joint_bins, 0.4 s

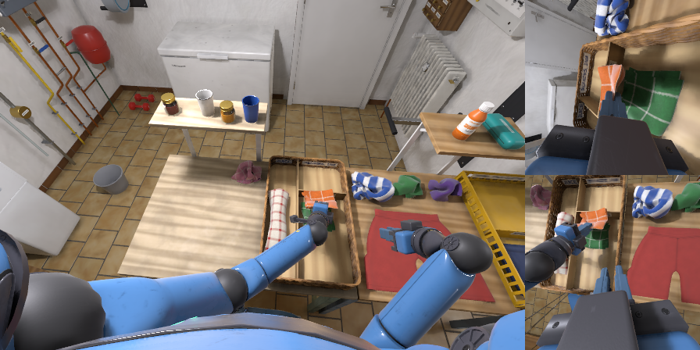R joints 38 -9 138 28 -109 -38, 388 -328 285, 50 18 -85, 27 -96 -5, 13. L joints -48 19 60 -42 -37 -24, 557 -186 108, 77 -26 -59, -61 0 -79, 3. Torso joints 802. Base. Head 6 54. Camera 103 7 918, 58 6 -81, 10 -99 0

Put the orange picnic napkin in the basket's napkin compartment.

128 128 128 128 128 128 36 120 120 131 112 127 146 11 128 128 128 128 128 128
